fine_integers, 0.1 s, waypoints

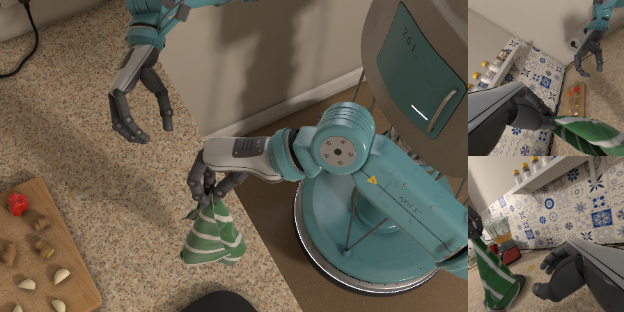R 611 -80 1091, -5 89 -46, 99 12 12, 29, tips 15 25 124, 21 68 125, 4 69 125. L 605 103 1208, 38 7 -92, -71 66 -24, 0, tips 15 -40 126, 23 -49 125, 5 -50 127. Camera 788 434 2094, -24 -37 -90, -88 47 4
61132,-7998,109115,-14033,-17081,-9825,2877,1513,2503,12431,2097,6835,12541,401,6925,12511,60545,10333,120809,-11476,25045,-1343,0,1452,-3982,12615,2280,-4899,12528,466,-5009,12691

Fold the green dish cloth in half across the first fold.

60239,-7718,108450,-13506,-17038,-9614,2855,1528,2580,12444,2095,6856,12546,396,6912,12517,59511,10220,120809,-9384,25975,-1787,0,1674,-6220,11822,1977,-3609,11991,472,-4148,12270
